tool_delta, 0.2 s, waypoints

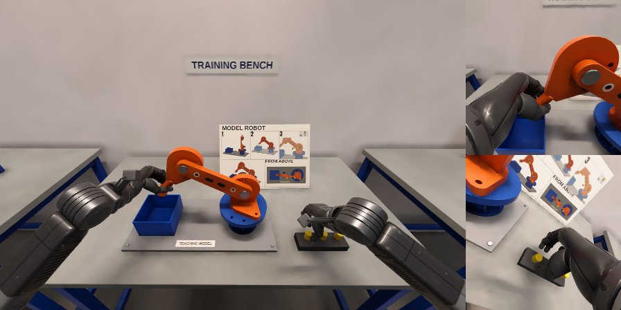R 244 494 324, 0 100 0, 0 0 100, 35, tips 15 22 124, 24 72 125, 6 72 125, -10 40 66, -22 39 60. L -206 375 407, 55 74 40, 31 26 -91, 15, tips 15 -34 124, 21 -62 125, 4 -66 125, -13 -72 121, -29 -62 109. Base. Head 0 29. Camera 1368, 0 54 84, 100 0 0

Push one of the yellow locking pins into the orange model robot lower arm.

R500500515500500500495t500506500i500497500m500497500r500500499l501500499 L498500499500500499485t502468485i499517494m500508498r500506498l506499500 B500500500
